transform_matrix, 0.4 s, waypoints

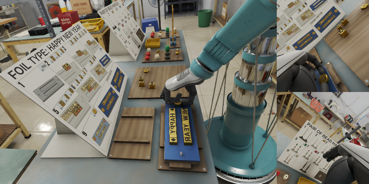R 464 -89 320, 0 0 -100, 100 0 0, 96, tips 15 -12 123, 21 106 124, 4 106 125. L 261 388 14, 0 0 -100, -97 -26 0, 9, tips 15 -30 106, 21 -64 109, 6 -44 72. Base. Camera 170 822 379, 38 -73 -56, -92 -38 -13
right matrix: -0.001 1.000 0.000 0.464 1.000 0.001 0.000 -0.089 0.000 0.000 -1.000 0.320; gripper: 0.096; thumb: 0.015 -0.012 0.123; index: 0.021 0.106 0.124; middle: 0.004 0.106 0.125
left matrix: 0.258 -0.966 0.002 0.261 -0.966 -0.258 -0.002 0.388 0.003 -0.002 -1.000 0.014; gripper: 0.009; thumb: 0.015 -0.030 0.106; index: 0.021 -0.064 0.109; middle: 0.006 -0.044 0.072
base: 0.000 0.000 0.000

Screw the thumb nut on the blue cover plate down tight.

left matrix: 0.257 -0.966 0.003 0.261 -0.966 -0.257 -0.002 0.388 0.003 -0.002 -1.000 0.013; gripper: 0.000; thumb: 0.007 -0.036 0.105; index: 0.028 -0.058 0.108
